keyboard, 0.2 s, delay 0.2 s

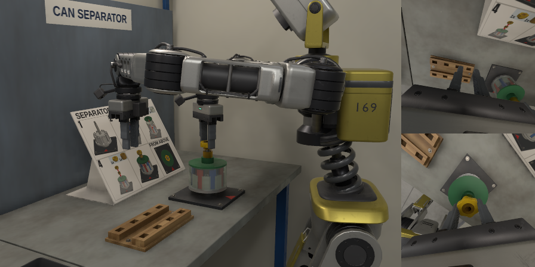R 20 260 1200, 0 100 0, -44 0 90, 39. L -189 231 1067, 0 100 0, 48 0 88, 24. Base. Camera 1248, 0 19 98, 100 0 0

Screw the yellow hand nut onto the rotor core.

R> e11 x10
